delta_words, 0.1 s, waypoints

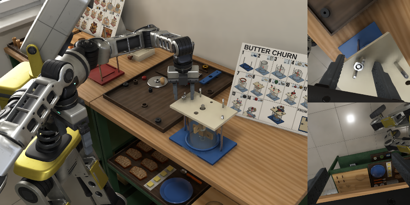R -260 638 747, 0 100 0, -71 0 70, 110. L 57 789 1141, 0 100 0, 100 0 -8, 49. Base. Camera 970, -4 58 81, 100 7 0

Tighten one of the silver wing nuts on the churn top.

R right 0 L near 1 ccw 26 B500500500
